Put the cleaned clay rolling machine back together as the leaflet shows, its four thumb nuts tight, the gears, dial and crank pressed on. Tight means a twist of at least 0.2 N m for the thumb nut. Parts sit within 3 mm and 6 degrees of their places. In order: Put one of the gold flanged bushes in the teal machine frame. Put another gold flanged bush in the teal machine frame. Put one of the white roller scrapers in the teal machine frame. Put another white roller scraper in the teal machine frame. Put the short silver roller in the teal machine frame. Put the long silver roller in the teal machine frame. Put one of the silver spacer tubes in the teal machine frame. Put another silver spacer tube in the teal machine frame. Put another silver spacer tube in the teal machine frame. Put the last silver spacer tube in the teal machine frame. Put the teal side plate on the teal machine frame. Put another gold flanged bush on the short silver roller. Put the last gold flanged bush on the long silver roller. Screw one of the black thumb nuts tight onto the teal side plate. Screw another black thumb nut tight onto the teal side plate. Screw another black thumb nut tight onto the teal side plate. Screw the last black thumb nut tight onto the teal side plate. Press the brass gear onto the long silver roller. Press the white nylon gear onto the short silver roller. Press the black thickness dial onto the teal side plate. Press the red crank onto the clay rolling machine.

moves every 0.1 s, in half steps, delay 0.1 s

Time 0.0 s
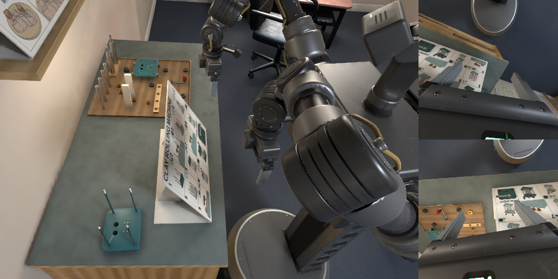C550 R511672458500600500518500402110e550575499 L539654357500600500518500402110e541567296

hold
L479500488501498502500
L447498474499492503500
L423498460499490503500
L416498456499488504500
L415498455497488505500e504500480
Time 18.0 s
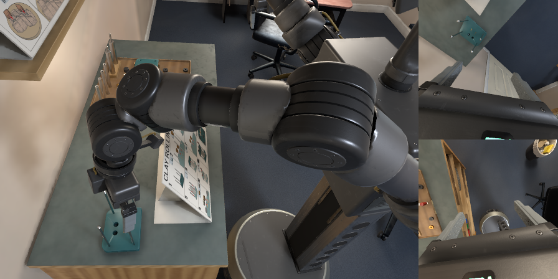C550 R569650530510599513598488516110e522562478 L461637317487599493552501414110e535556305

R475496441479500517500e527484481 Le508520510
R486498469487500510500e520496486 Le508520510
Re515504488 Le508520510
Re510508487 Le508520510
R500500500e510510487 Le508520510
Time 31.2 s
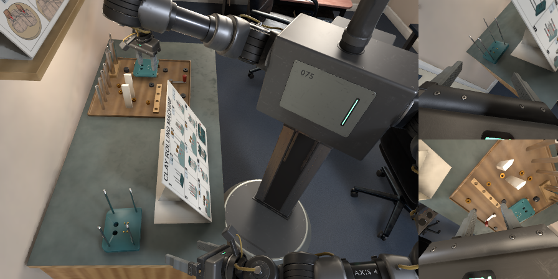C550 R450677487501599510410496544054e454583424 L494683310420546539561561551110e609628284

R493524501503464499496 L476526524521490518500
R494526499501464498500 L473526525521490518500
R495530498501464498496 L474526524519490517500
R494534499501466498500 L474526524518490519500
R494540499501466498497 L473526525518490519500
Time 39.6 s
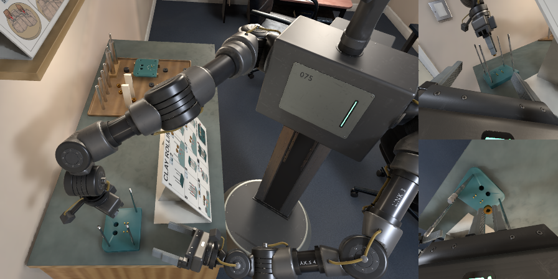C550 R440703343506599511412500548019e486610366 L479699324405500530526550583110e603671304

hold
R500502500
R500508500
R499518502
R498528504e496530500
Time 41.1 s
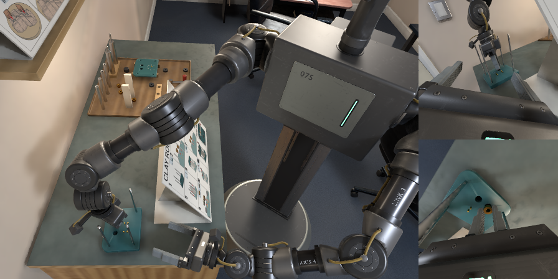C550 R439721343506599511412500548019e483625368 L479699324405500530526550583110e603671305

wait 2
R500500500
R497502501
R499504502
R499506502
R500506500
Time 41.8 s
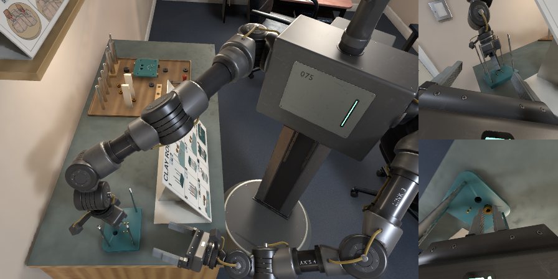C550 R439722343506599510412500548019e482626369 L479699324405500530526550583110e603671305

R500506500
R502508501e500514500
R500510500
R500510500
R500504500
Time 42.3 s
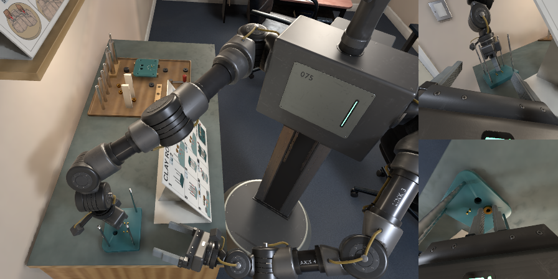C550 R439724344506599511412500548019e482628369 L479699324405500531526550583110e603671304

hold
hold
hold
R500500500500500500514
R500498500500500500510
hold
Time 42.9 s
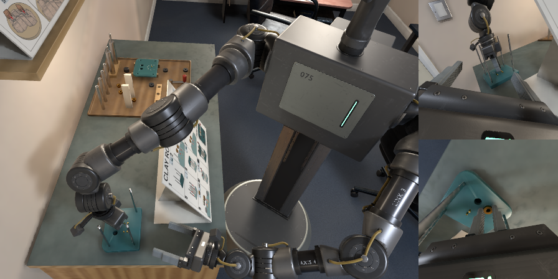C550 R439724343506599510412500548019e482628369 L479699324405500530526550583110e603671304

R500496500
R500490500
R500476500
R500456500
R503436499
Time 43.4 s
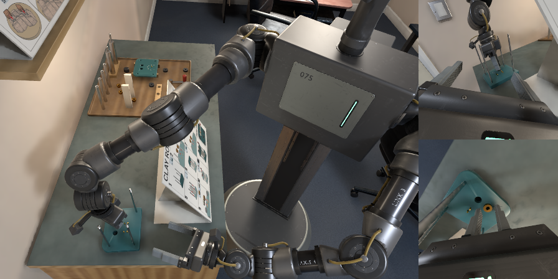C550 R439721343506599510412500548029e483627368 L479699324405500531526550583110e603671304

R502418501
R502408501
R499402502
R499404502
R500404500
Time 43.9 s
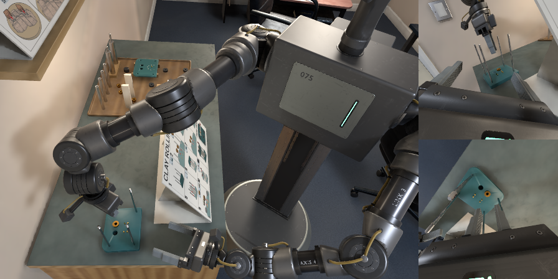C550 R439699343505599510412500548029e487611366 L479699324405500531526550583110e603671304

R501404503e507428510
R501416522500502500500
R501430546499506502500e524428506
R499462572497508501500
R498486589497508501500
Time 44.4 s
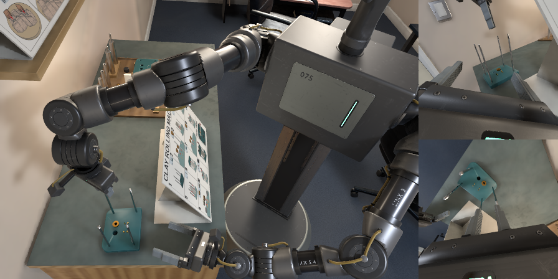C550 R439678350505599509414500551029e491594367 L479699324405500531526550583110e603671304

R494500598497508503500
R496502599498510504500
R497502597498510504500
R499502598497510501500
R498502600497510501500e481492513
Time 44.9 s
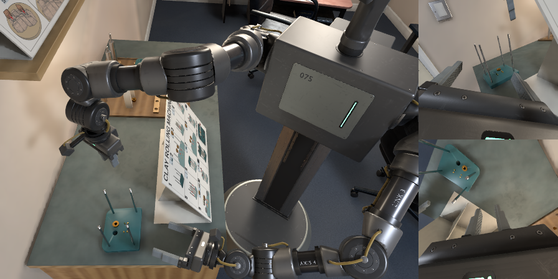C550 R438678374503600506418499557029e495589366 L479699324405500531526550583110e603671304

R496504599497510503500
R496504594497510503500
R497506597499510502500
R496504594499510502500
R495504596497510503500
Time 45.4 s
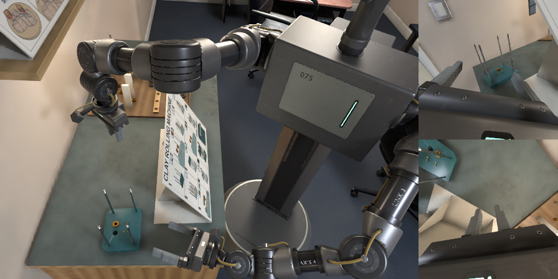C550 R437679399502600503423500564029e488588371 L479699324405500531526550583110e603671304

R492504597497510503500
R490504598499510502500
R490504596499510502500e449496552
R489504594499510502500
R489504594499510502500
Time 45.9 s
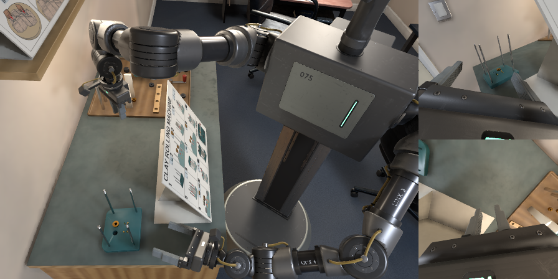C550 R435680424500600500430500571029e476588381 L479699324405500531526550583110e603671304

R486506597499510502500
R483506598499510502500
R481506597499510502500
R481506597499510502500
R483506593498510504500
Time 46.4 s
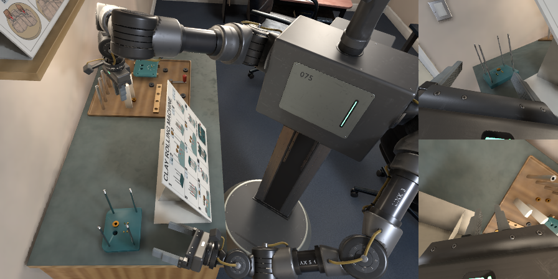C550 R430681449498600499436500577029e462589399 L479699324405500531526550583110e603671304

R482506595498510504500
R482506595499510502500
R481506597499510502500
R480506596499510502500
R478506595499510502500
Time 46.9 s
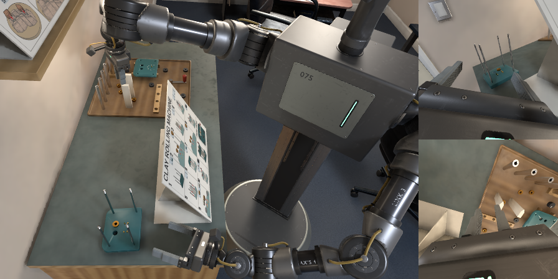C550 R425683473496600498443500582029e453591421 L479699324405500531526550583110e603671304

R473506595499510502504
R470506594499508502500
R465508589499506502500
R459510587498504504500
R456512585500504504500
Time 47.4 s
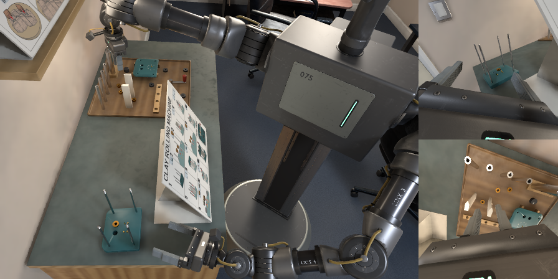C550 R417685497496600497449501586033e449594446 L479699324405500531526550583110e603671304

R458522580501504503500
R461536568
R474554543499502502503
R488564517
R497552501
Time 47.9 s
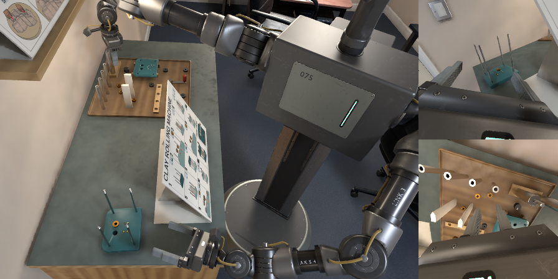C550 R409694513495600496451501587033e451603471 L479699324405500530526550582110e603671304

R499532497501500503496
R501514498
hold
hold
hold
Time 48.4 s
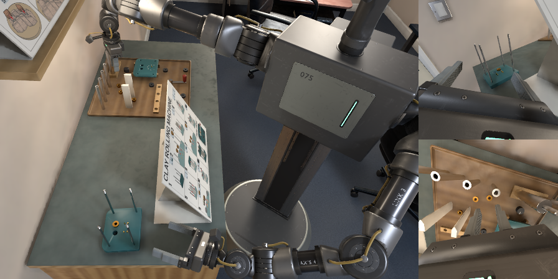C550 R408701513493600496451500587031e451608472 L479699324405500530526550583110e603671304

hold
R501500498
hold
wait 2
R500504500
R499510502
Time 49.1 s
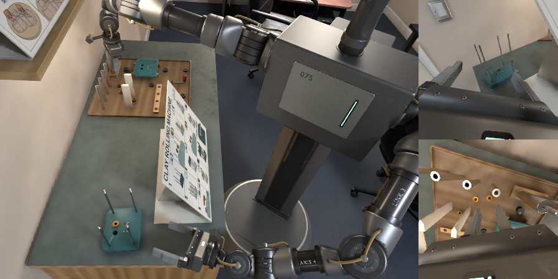C550 R408701513493600496451500587031e451608472 L479699324405500531526550583110e603671304

R498520504501500498500
R500530504
R501540503
R502544501
R500546500
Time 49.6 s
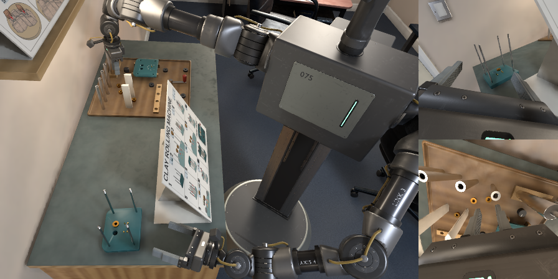C550 R408707514494600497451500587031e451611474 L479699324405500531526550583110e603671304

R499546502
R500546500
R502546501
R501542498
R500536500
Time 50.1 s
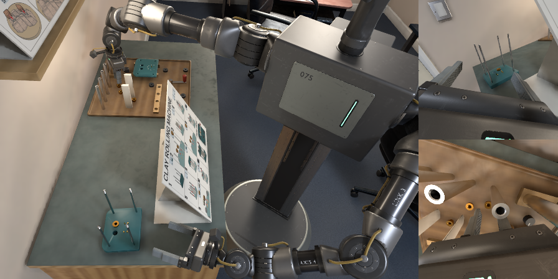C550 R408719514494600497451500587031e452618477 L479699324405500530526550583110e603671304

R501526498
R501516498
R500506500
hold
hold
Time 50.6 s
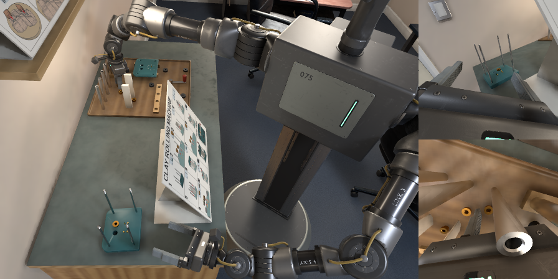C550 R408726514494600497451500587031e453622479 L479699324405500530526550583110e603671304

R500500500500500500469
hold
hold
hold
hold
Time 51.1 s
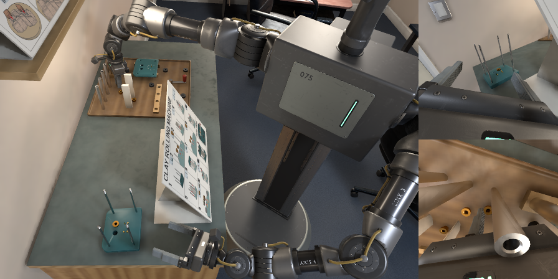C550 R408726514494600497451500587018e453622479 L479699324405500531526550583110e603671304

hold
R503490499
R503476499
R501454498
R500432500
R500414500
R500404500
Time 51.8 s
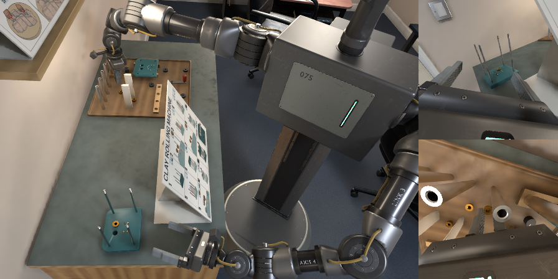C550 R408717514494600497451500587018e451617476 L479699324405500531526550583110e603671304

R501402498
R504402495
R514416478500498500500e496438459
R525434454500494500500
R538460429500492500500
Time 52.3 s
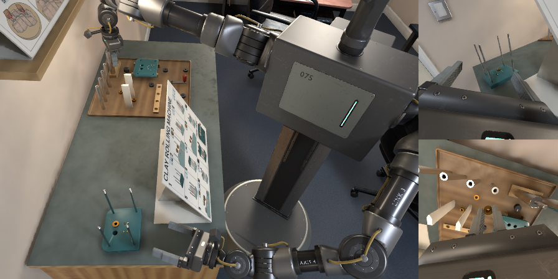C550 R409693512494600497451500587018e451603469 L479699324405500531526550583110e603671305

R545484417501492498500
R548496412499492497500
R548500410499490497500
R548502410498490499500
R548502410500490500500
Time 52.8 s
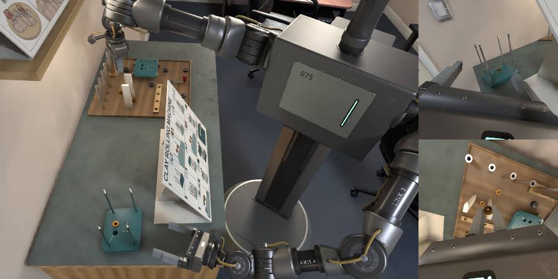C550 R420688492494600496445500583018e448595443 L479699324405500530526550583110e603671305

R547500407500492500500
R544498406501492498500
R539500406499492497500
R534500403498490499500
R527498403498492499500
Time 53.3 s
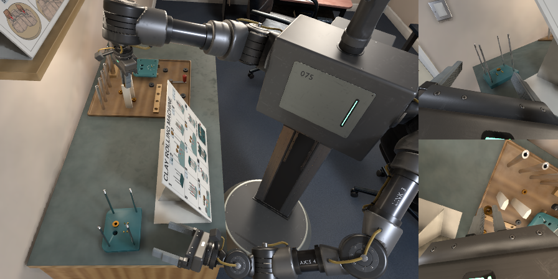C550 R431688468494600496438499579018e452594418 L479699324405500530526550583110e603671305

R522496400500492500500e542488416
R518496401500492500500
R514496399500492500500
R511496400499492497500
R510498402499492497500
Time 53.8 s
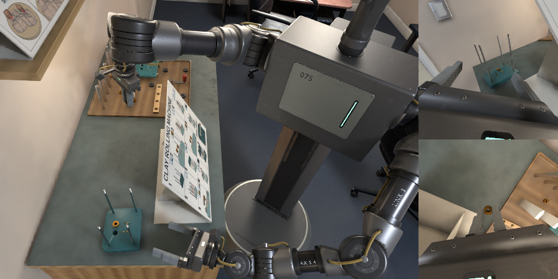C550 R437687443494600496433499574018e463592396 L479699324405500530526550583110e603671304

R509500401500492500500
R509500401499490502500
R509498399500490500500
R509498401500492500500
R507498400500492500500
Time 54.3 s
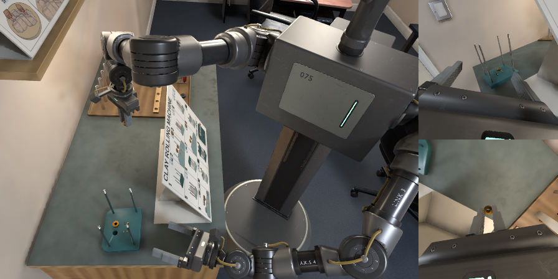C550 R439687417495600495427500568018e478592378 L479699324405500530526550583110e603671304

R507498400498492499500e556494457
R508494398498492499500
R505492399499492502500
R502488400499492502500
R500488402500492500500
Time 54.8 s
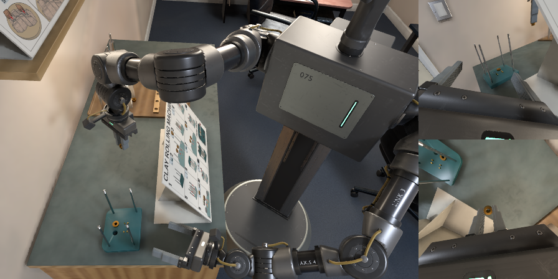C550 R441686391495600495422500563018e492592367 L479699324405500530526550583110e603671304

R497484403498492499500
R497484403498492499500
R495480402499492502500
R495480402499492502500e515490496
R498480401500494500500
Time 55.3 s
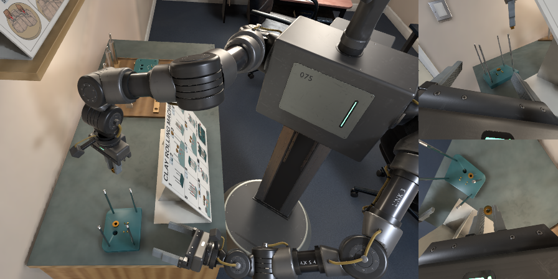C550 R441683366496600495418500558018e500591362 L479699324405500530526550583110e603671304

R497480403498494499500
R497488403498492499500
R496502409497492501500
R498540436
R499574467500498500500
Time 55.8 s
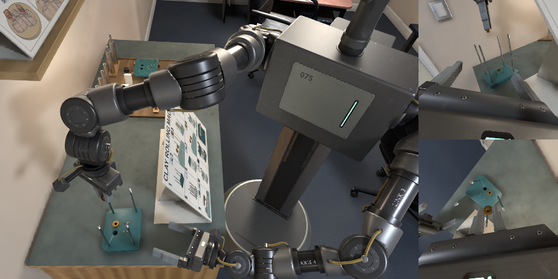C550 R440679341496600494415500552018e499592363 L479699324405500530526550583110e603671304

R500588491
R498578499
R499552502
R499528502
R500524500
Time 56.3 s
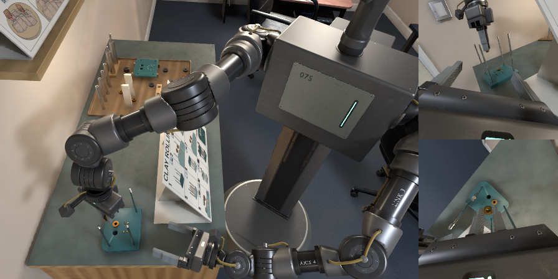C550 R440697336497600494414500551018e496604361 L479699324405500530526550583110e603671304

R500534500
R500542500
R500540500
R502540501
R502540501
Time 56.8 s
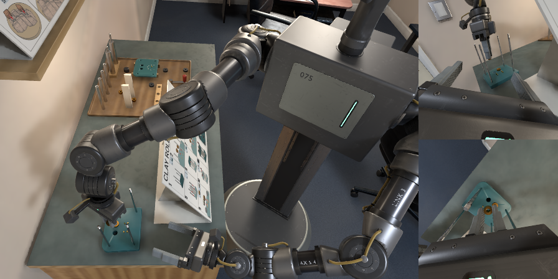C550 R440706336496600494414500551018e495610361 L479699324405500530526550583110e603671304

R502540501
R500540500
R499542502
R499540502
R500530500
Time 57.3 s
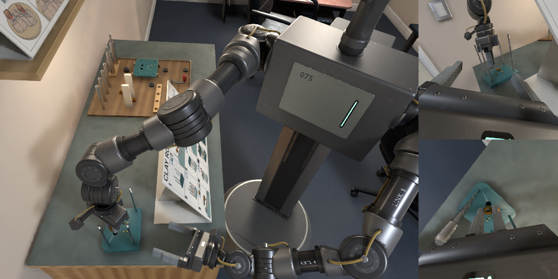C550 R440716336496600494414500551018e493618361 L479699324405500530526550583110e603671304

R500518500
R500508500
hold
hold
hold
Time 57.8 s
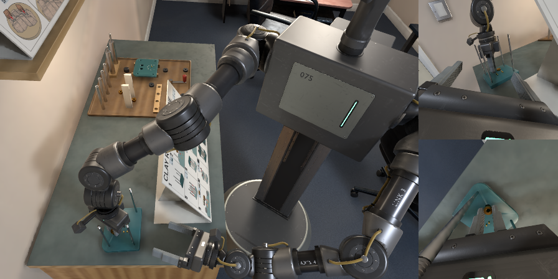C550 R440721336496600494414500552018e492622362 L479699324405500530526550583110e603671304

R500500500
R501502498
R500504500
R502506501
R500508500
R500508500
R500506500
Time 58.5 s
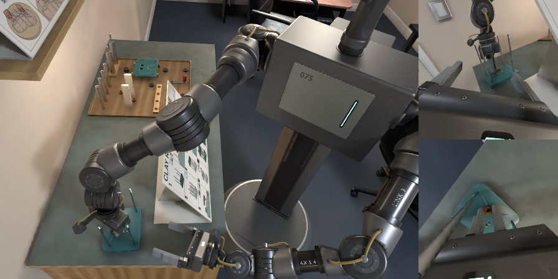C550 R440723336496600494414500551018e492623362 L479699324405500531526550583110e603671304

R502508501
R500510500
R500508500
hold
hold
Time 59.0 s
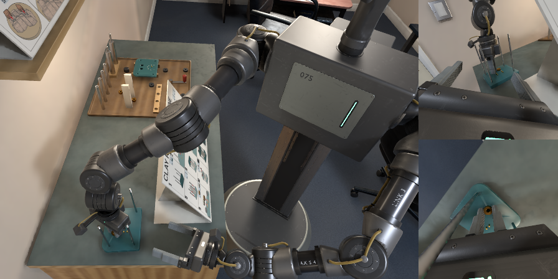C550 R440724336496600494414500551018e492624362 L479699324405500530526550583110e603671304

R500500500500500500515
R500498500500500500510
hold
R500496500
R502488501
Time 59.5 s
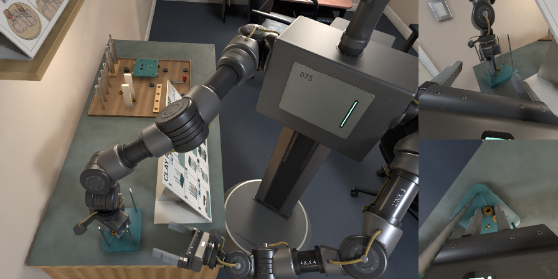C550 R440724336496600494414500552028e492624362 L479699324405500531526550583110e603671304

R502478501
R501456498
R499434497e509446495
R498416499
R502408501
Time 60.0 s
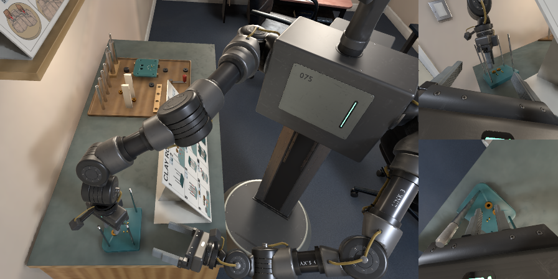C550 R440714336496600494414500552028e494617361 L479699324405500530526550583110e603671304

R502400501
R501400503
R501400503
R502406505
R503422528501506498500
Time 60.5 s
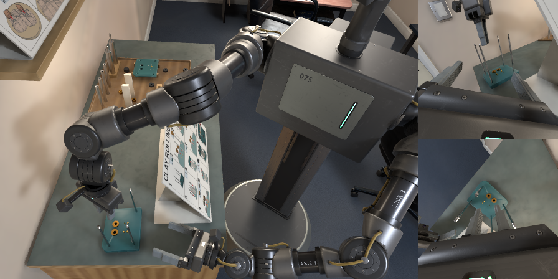C550 R440688336496600494414500551028e497600362 L479699324405500530526550583110e603672304

R505444553501510498500
R507476578503516497500
R508500591503518497500
R507514597503520497500
R507516597503518497500e498492499
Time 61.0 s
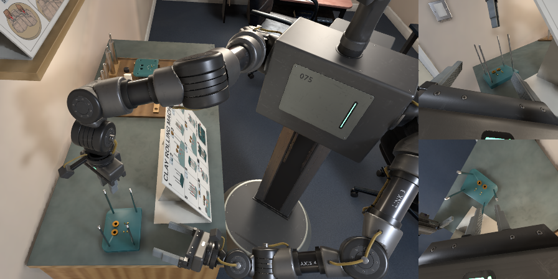C550 R441679353497600495421500561028e501590363 L479699324405500531526550583110e603672304

R509516598503518497500
R508516602503520497500
R508518600503520497500
R507516599503520497500
R505516598503520497500
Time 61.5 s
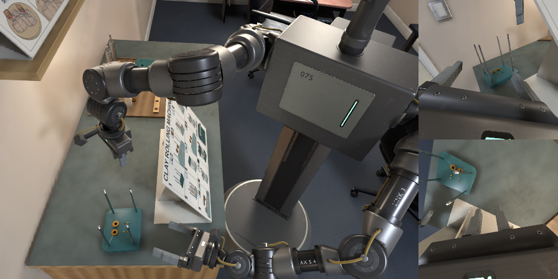C550 R443684379498600498433501574028e499590364 L479699324405500531526550583110e603671305

R502514599503520499500
R499510596503520499500e457498527
R497506597503522499500
R492504597501522498500
R491504601500522500500
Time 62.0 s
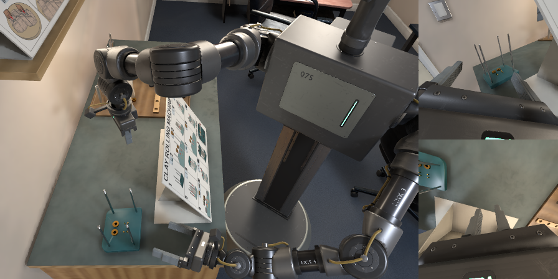C550 R443686404500600500448500585028e488590370 L479699324405500531526550583110e603671304

R487504599500522500500
R487504599502524501500
R487502599502524501500
R488502597500522500500
R488502597500522500500
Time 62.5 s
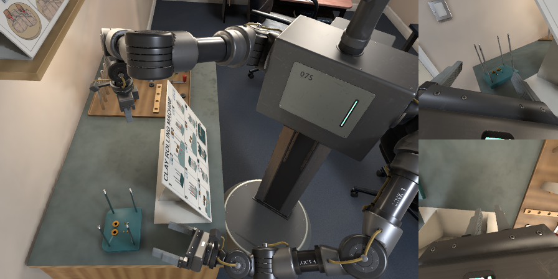C550 R440687429499600500466500594028e473591383 L479699324405500531526550583110e603671305

R489502595500522500500
R488502597500522500500
R486502597501522498500e456500581
R481504597503520499500
R477504597502518501500
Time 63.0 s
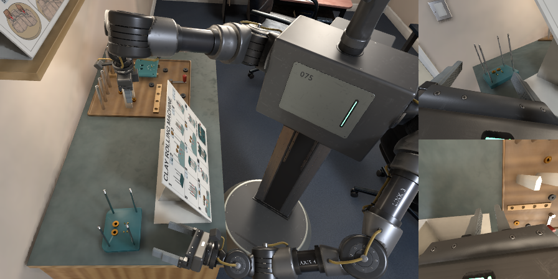C550 R436688454500600500485500599028e460591402 L479699324405500531526550583110e603671304

R471506595499514502500
R469508591500512500500
R468508582500510500500
R472510569502508501500
R484514541
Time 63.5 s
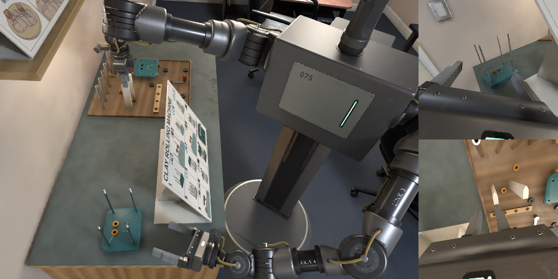C550 R428690477500600499497501600028e451594425 L479699324405500531526550582110e603671304

R495518517
R499512502
hold
hold
hold
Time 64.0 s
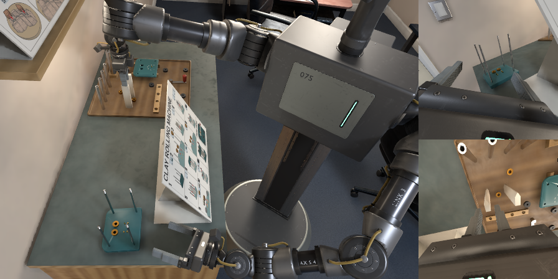C550 R427693481500600500498500600028e449597430 L479699324405500530526550583110e603671304

R501504498
R501510498
R501520498
R503528499
R503532499
R501530498
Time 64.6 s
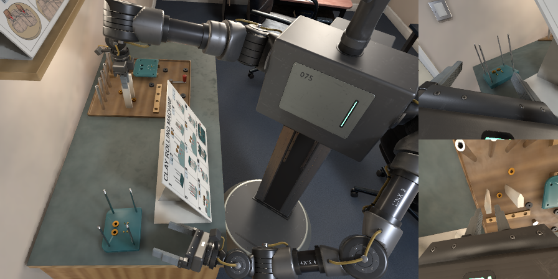C550 R427697481500600500498500600028e449599430 L479699324405500530526550583110e603671304

R501522498
R501514498
R502506501
R502502501
hold
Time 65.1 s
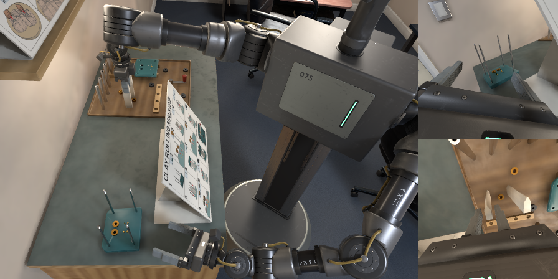C550 R427702480500600500498500600028e448603431 L479699324405500531526550583110e603671304

R500500500500500500472
hold
hold
hold
hold
